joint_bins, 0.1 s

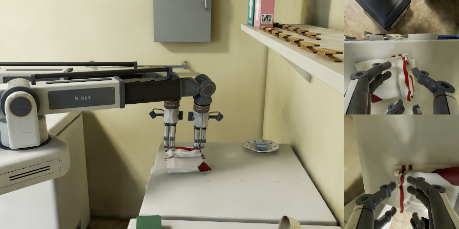R joints 19 89 176 16 -87 106, 646 -301 68, 13 25 -96, -56 -78 -28, 21, tips 0 -20 146, 12 19 147, -12 19 147. L joints -38 89 242 0 -90 -100, 567 -240 61, -1 1 -100, 75 66 0, 43, tips 0 31 145, 12 -29 146, -12 -29 147. Torso joints 652. Camera -296 -1256 575, 62 73 -28, 76 -65 -1

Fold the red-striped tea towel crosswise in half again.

128 129 130 126 128 124 43 128 128 128 128 128 128 128 128 128 128 128 126 128 129 113 89 128 128 128 128 128 128 128 128 128 128
